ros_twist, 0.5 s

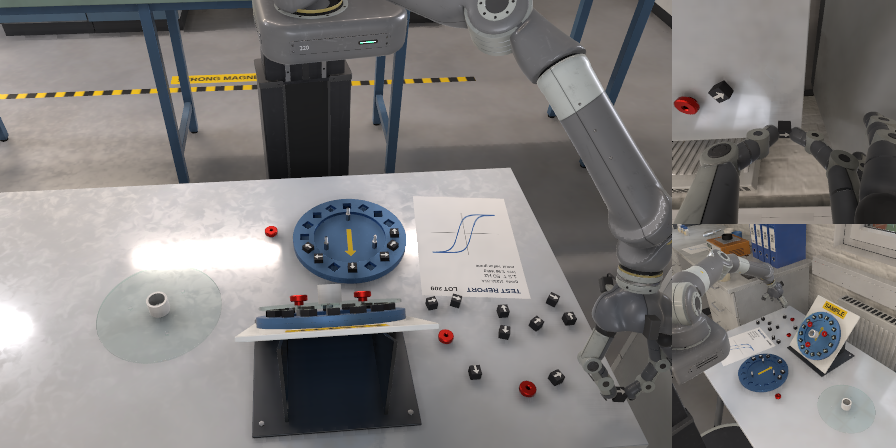R 797 364 791, 42 -7 -91, 23 97 3, 13, tips 0 -19 176, 30 108 169, 0 17 178, -30 109 170. Base. Camera 1176 -184 1600, -71 15 -69, 20 98 1

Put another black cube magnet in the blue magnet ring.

twist: {linear: {x: -0.098, y: -0.083, z: 0.071}, angular: {x: 0.02, y: -0.01, z: -0.20}}
gripper: {position: 0.000}
thumb: {thumb_x: 0.000, thumb_y: 0.000, thumb_z: 0.000}
index: {index_x: 0.000, index_y: -0.016, index_z: 0.009}
middle: {middle_x: 0.000, middle_y: 0.000, middle_z: 0.000}
ring: {ring_x: 0.000, ring_y: -0.013, ring_z: 0.008}
cmd_vel: {linear: {x: 0.000, y: 0.000}, angular: {z: 0.000}}
